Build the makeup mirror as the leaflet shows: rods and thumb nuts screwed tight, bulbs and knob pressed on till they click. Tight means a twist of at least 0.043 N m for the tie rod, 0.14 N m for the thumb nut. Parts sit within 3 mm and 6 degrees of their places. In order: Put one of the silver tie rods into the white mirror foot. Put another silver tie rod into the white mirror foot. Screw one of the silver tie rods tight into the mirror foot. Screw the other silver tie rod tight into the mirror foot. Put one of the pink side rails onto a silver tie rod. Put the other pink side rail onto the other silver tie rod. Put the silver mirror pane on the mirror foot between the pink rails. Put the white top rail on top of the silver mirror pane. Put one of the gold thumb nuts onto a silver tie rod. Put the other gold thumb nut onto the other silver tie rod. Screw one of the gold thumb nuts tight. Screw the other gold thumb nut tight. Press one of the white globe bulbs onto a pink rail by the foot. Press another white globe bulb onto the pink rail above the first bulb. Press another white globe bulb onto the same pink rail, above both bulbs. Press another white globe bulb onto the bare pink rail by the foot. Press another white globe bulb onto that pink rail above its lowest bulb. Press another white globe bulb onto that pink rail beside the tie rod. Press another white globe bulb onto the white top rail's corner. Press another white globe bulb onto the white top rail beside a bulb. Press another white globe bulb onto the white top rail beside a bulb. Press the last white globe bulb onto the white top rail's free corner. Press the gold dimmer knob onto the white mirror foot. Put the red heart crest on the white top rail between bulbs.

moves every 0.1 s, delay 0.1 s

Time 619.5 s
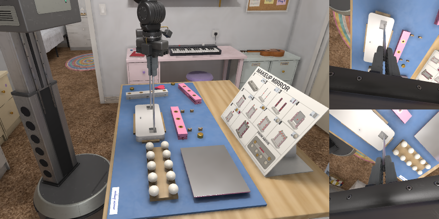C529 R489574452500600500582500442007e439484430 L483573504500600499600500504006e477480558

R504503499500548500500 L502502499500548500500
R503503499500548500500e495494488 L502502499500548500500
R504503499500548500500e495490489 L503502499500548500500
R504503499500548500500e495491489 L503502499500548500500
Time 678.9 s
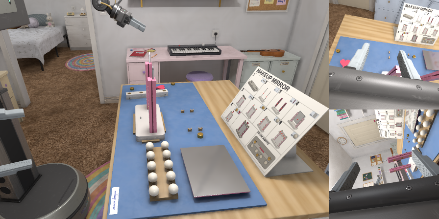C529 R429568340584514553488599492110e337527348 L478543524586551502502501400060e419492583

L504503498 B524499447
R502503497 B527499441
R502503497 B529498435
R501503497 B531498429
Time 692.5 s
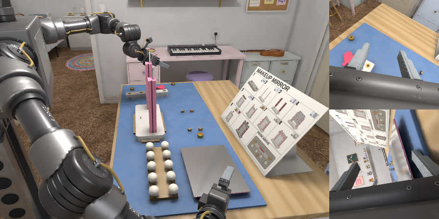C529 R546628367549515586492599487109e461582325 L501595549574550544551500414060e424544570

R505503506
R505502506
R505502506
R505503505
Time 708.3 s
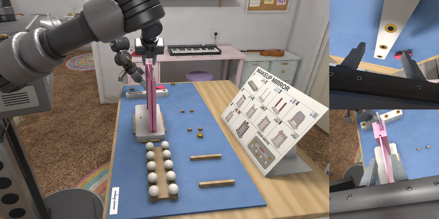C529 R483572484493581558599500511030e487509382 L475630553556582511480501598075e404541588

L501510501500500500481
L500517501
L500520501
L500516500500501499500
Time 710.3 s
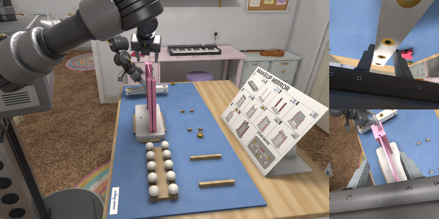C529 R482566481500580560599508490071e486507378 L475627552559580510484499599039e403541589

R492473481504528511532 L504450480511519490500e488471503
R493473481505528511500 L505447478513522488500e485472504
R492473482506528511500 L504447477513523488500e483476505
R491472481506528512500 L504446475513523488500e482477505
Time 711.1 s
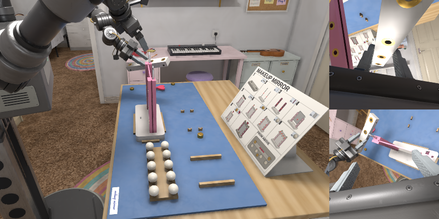C529 R474542464526573563556542429110e473492362 L477583532582556491536461585039e392523592

R498486490504515506500 L502445476514521486500e480481503
R500493495502508503500 L503445475515520484500e484481500
L504447473515518483500e490483498
L505455470516516482500e499488496
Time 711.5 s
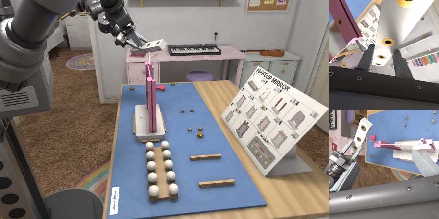C529 R472537461532572562539550422110e467487359 L477559522588542476547436561039e386517592

L505466465516515480500e507495495
L506481459516513479500
L506494454517512478500
L506505449517511478500
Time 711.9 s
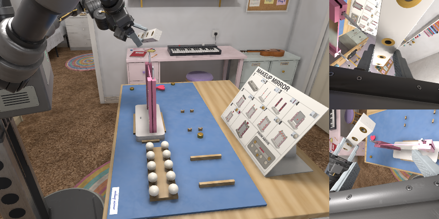C529 R472537461532572562539550422110e467487359 L478547507591524466536413534039e390517590

L506512447516510478500
L505514452514509480500e540569485
L504514461512508483500
L503512472509505487500
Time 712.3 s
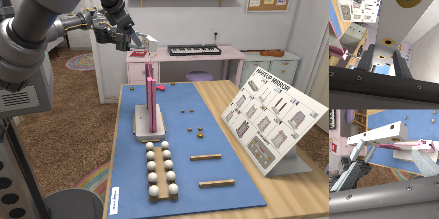C529 R473537461532572562539550422110e467487359 L480550486590507457512401509039e408539585

L502513480506503491500
L502515488503502494500
L502516494
L502511498501501498500
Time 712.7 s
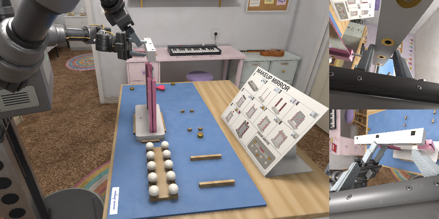C529 R473537461532572562539550422110e467487359 L481556479588501453501400501039e413562580

hold
L501502500500500500500
hold
hold
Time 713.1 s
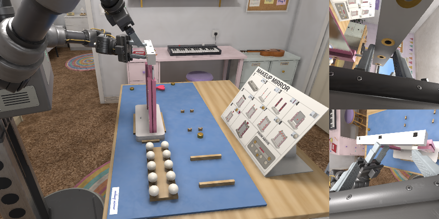C529 R473537461532572562539550422110e467487359 L481557478588500453500400500039e412567579

L501502499
L501504498
L501505497500501500500
L501506497
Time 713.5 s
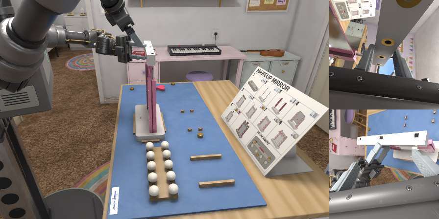C529 R473537461532572562539550422110e467487359 L481558478588500453500400500039e413568578

L501506498
L502507500
L502507500
L501507500
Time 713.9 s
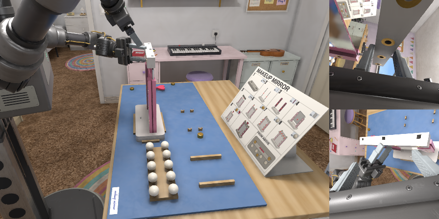C529 R473537461532572562539550422110e467487359 L481560477588500452500400500039e412571578

L500507500
L501507500
L502506500
L502506500
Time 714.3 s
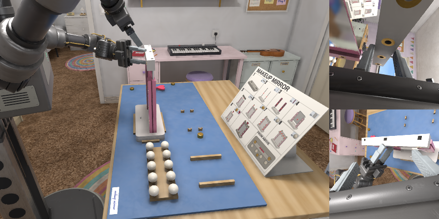C529 R473537461532572562539550422110e467487359 L481563477588500452500400500039e411575577

L501507500
L501507501
L501507501
L501507501
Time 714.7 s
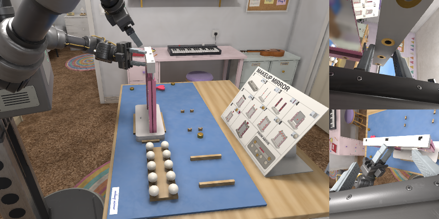C529 R473537461532572562539550422110e467487359 L481565477588500452500400500039e411578577

L501506500
L502506500
L501506499
L501506499
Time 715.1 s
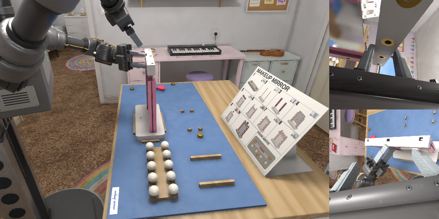C529 R473537461532572562539550422110e467487359 L481567477588500452500400500039e409581576

L501506500
L501507500
L501507500
L501507500
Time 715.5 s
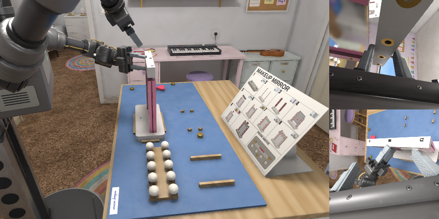C529 R473537461532572562539550422110e467487359 L481570477588500452500400500039e409584576

L501507500e500502499
L501507500e501502498
L501507499e500505498
L501507499e498507498
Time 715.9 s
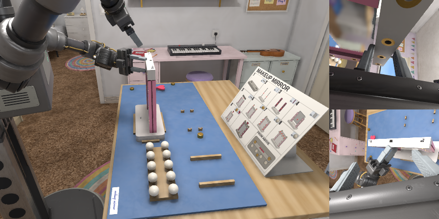C529 R473537461532572562539550422110e467487359 L481572477588500452500400500039e408585575

L501506499e499506497
Le499505498
L501501500
hold
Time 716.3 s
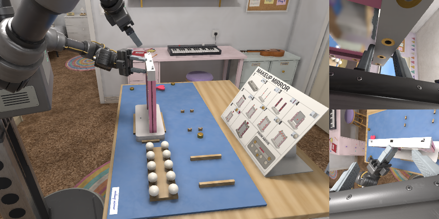C529 R472537461532572562539550422110e467487359 L481572477588500452500400500039e408586575

hold
hold
hold
hold
L500502499500500501517
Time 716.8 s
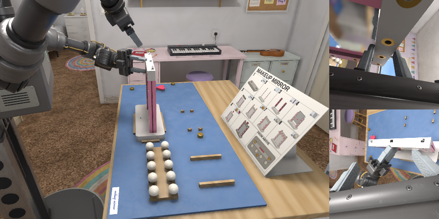C529 R473537461532572562539550422110e467487359 L481572477588500452500400500039e408585575

hold
L500501499
L498501500
L492500500
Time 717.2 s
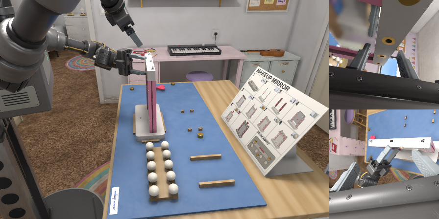C529 R473537461532572562539550422110e467487359 L480572477588501452501400500056e408585575

L485501499
L482501499
L485501501
L491502509
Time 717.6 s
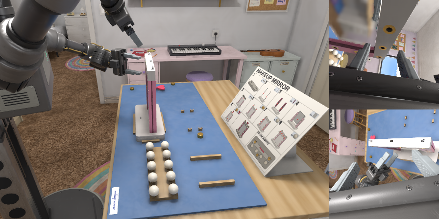C529 R473537461532572562539550422110e467487359 L474572476588501452501400500056e406589575

L496501520
L498501534
L498500544e466469538
L496501550e458467538
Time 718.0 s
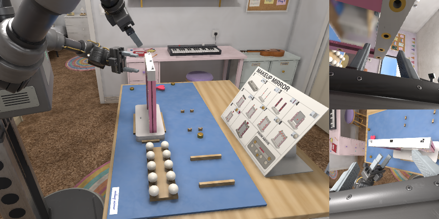C529 R473537461532572562539550422110e467487359 L471572486588501452501400500056e399586582

L495502551e453469535
L495503548e453473528
L497503544e456477522
L498502534e466481515
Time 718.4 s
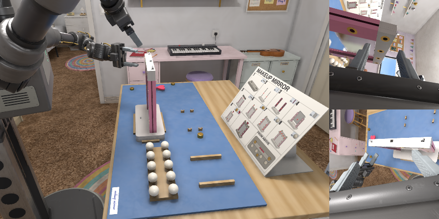C529 R472537461532572562539550422110e467487359 L468572506588501452501400500056e380574596

L499501525e475486510
L500501513e486492505
Le493495503
hold
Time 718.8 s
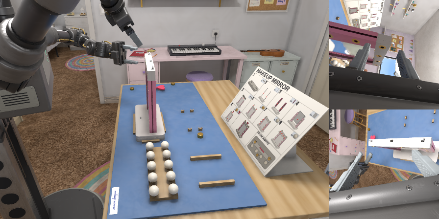C529 R473537461532572562539550422110e467487359 L467572515588501452501400500056e370569600

hold
hold
B500500502
B500500507
B500500515
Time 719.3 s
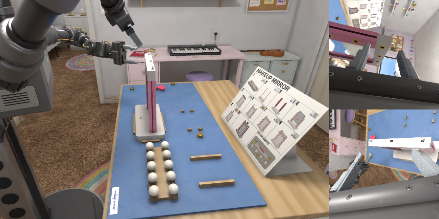C529 R473537461532572562539550422110e467487359 L467572515588501452501400500056e370568600

B500500523
L500501501 B500500531
R500501501 L499501501 B500500538
B500500544
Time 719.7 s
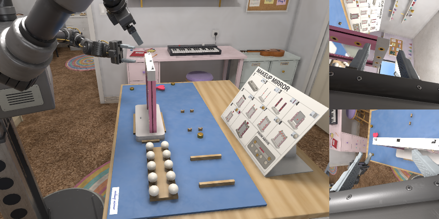C529 R472537468527572564544550425110e472487366 L463572522591501458501400500056e359568600

L498501500 B500500550
B500500556
B500500562
B500500567
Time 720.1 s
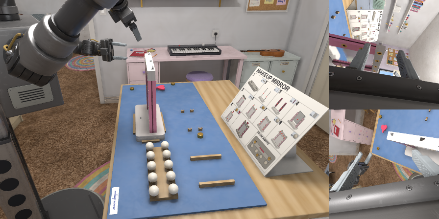C529 R466536485518572567555550433110e482486384 L449572537596501473501400500056e335568599

R501506501 L501506501 B499500572
B499500575
R499505500 B500500578
B500500579
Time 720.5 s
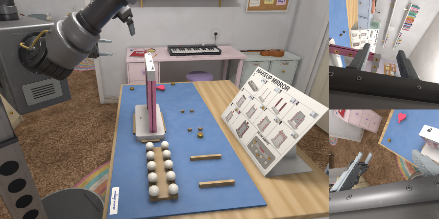C529 R455536508502572569568550446110e492486412 L426571555600501494501400501056e301567590

B500500580
B501500582
R501505500 B501500580
L501505500 B501500581
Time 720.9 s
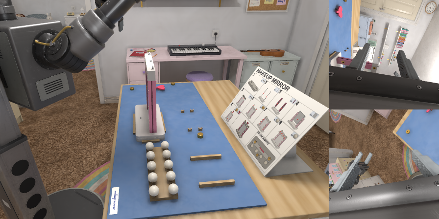C529 R435536529485572568579549465110e495486445 L396571567598501519501400501056e266567570

B500500580
B500500578
B500500576
B500501571
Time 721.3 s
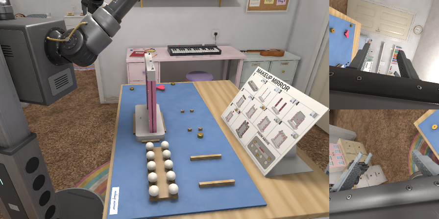C529 R412536545469572562586550485110e491486479 L365571573591501542501400501056e238567544

B499501567
B499501561
B500501556
B500501549
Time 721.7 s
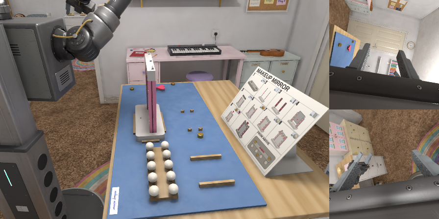C529 R390536554457572554587550503110e480486505 L338571571580501560500400501056e220567517

R502505501 L502505501 B500501544
R502505500 B500501536
B500501530
B500501522
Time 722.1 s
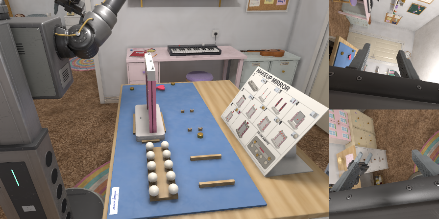C529 R375536557450572548586550515110e471486521 L321571567571501570500400501056e211568497

L501505499 B500501514
R502505500 L502505500 B500501506
B506501501
B518501499
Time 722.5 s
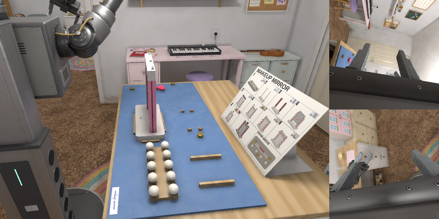C529 R369536557448572546585549519110e467486526 L315571565568501574500400501056e209568491

R499506503 B532500497
B545500493
B553500494
B557500496
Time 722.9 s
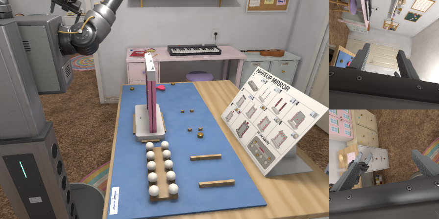C529 R367536569447572546585549520110e465486539 L313571577567501574500400501056e207568503

B556500496
B550499496
B539499496
B527499497
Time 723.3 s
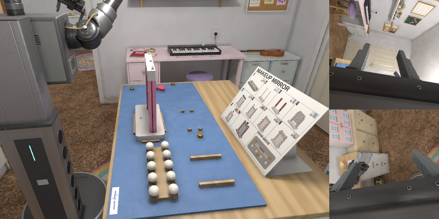C529 R363537595448572545585550519110e462486563 L309572602567501574500400501056e203568527

L504498495501500500500 B512499498
B502499494
B499499486
B499499474
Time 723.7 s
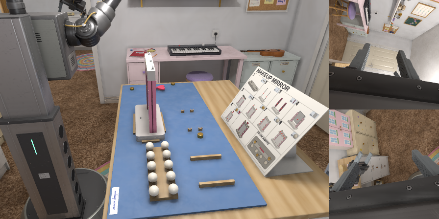C529 R363538602448572546585549518110e463487568 L309573610568501573500400501056e204569536

R500502502 L501503502 B499499464
R497503505 B500499454
B501499445
B500499437
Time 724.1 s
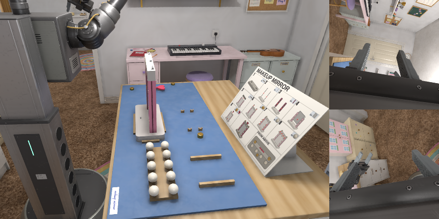C529 R377537599453572552586550509110e470487556 L324572613576501565500400501056e210569551

B500499431
R504505497 L503504499 B500499425
B500499424
L500505501 B500499423
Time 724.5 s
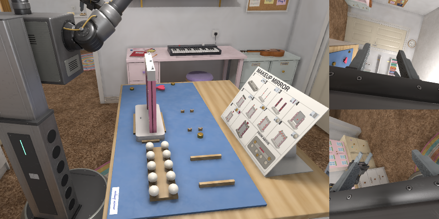C529 R400536591465572560586550491110e482486530 L351571616588501548500400501056e226568580

B500499424
B500499427
B500499431
R501505500 B500499438
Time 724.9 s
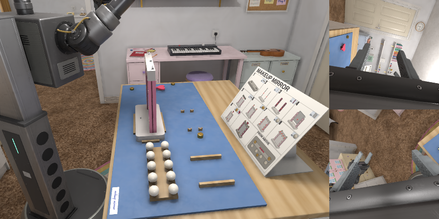C529 R422536578480572567582550471110e489486499 L381571614596501527500400501056e251568607

B500499447
R499505501 B499499456
B499499465
L499505500 B500499476
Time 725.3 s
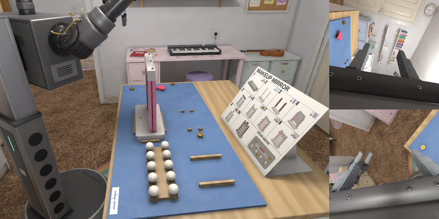C529 R437536565491572569576550458110e489486476 L402571607600501510501400500056e273568622

R500505501 B500499488
L499505501
hold
hold
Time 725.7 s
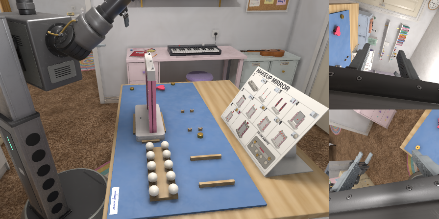C529 R441536561495572569574550454110e488486470 L408571605600501505501400500056e279568626

hold
hold
hold
hold
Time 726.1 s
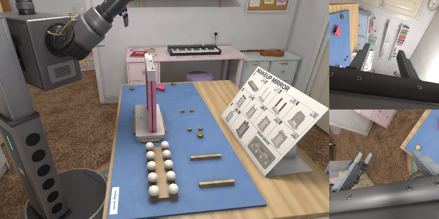C529 R440536561495572569574550454110e488486470 L407571605600501505501400500056e279568626

hold
R501514502498497498460 L500501500
R502528504495493495460
R504547507491488492460
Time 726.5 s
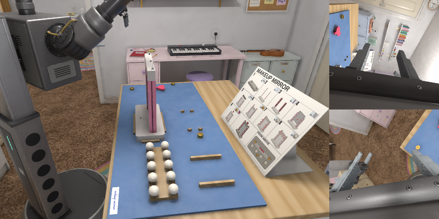C529 R440537561494573569575548455110e488487471 L407571605600500505500400500056e279568626

R505561510489485490500
R505566512488484489461e503517540
R505565510488484488500
R505564510488484488500
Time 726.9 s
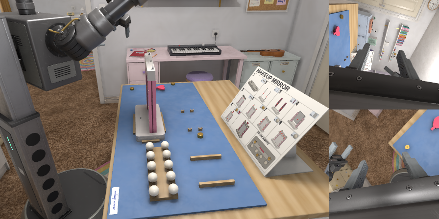C529 R442558565493583556588531465066e491493484 L407570605600501506501400500056e279567626

R505566510487483489500
R506566511488482490500e495526543
R507567511488482491500e494528541
R506566511488482493500e493531539
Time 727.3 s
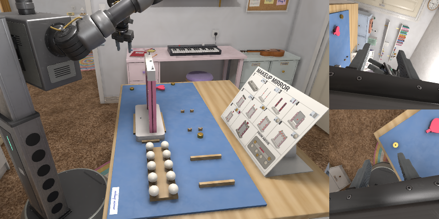C529 R443583570495592539598512485055e490503503 L407570605600501506501400500056e279567626

R506566510488481494500
R506566510487481495500
R506566510487481495500
R506564510488481495500
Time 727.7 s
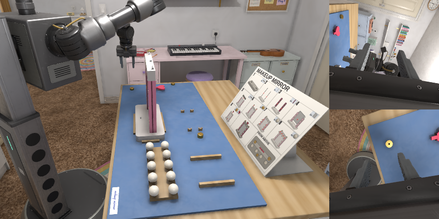C529 R446609574496598520599502511055e486517519 L407570605600501505501400500056e279567626

R506560510489482495500e477531534
R504548508491486496500e478524528
R503536506494490498500e482517520
R502521503497495499500e491510510
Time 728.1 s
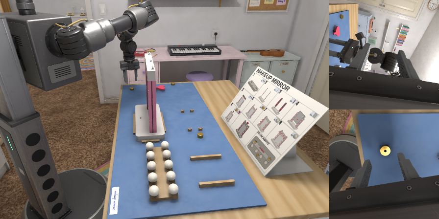C529 R448631578500600503594500535055e477530533 L407570605600501506501400501056e279567626

hold
hold
hold
hold
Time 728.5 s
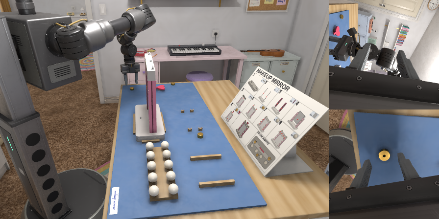C529 R448635579500600500592500539055e475533535 L407570605600501505501400500056e279567626

hold
hold
R500507499
R500508499
hold
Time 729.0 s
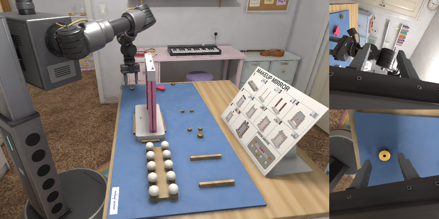C529 R448636579500600500592500539055e475533535 L407570605600501505501400500056e279567626

hold
hold
R501513499500499500488 L501505499
R501521499
R501524499
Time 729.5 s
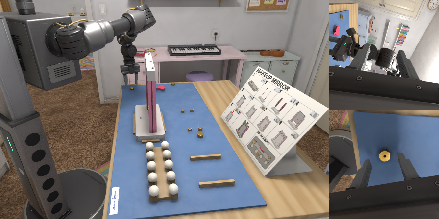C529 R448637579501600500592500539050e475534535 L407570605600501505500400500056e279567626

R502521499
R502515499
R501509500500500500460
R500506500500500500460
